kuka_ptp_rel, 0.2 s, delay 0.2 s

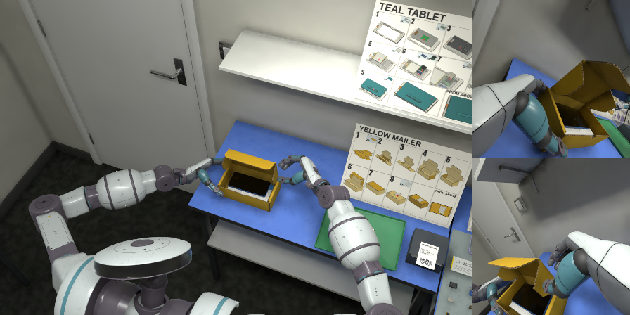R joints 100 65 -63 104 111 -29 29, 795 -191 950, -1 84 -54, 98 11 16, 35, tips 22 30 153, 30 85 154, 6 86 154. L joints 95 54 -73 107 85 -13 62, 771 31 839, -6 -94 -34, -100 6 0, 119, tips 22 11 152, 30 -136 149, 6 -132 155. Torso joints 280. Base. Camera -277 -493 2487, 56 25 -79, 34 -94 -6

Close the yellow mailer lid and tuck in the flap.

R: PTP_REL {A1 0.94, A2 -0.46, A3 -0.98, A4 0.50, A5 -2.06, A6 0.24, A7 2.70}
R: GRIP(34.4)
L: GRIP(109.5)
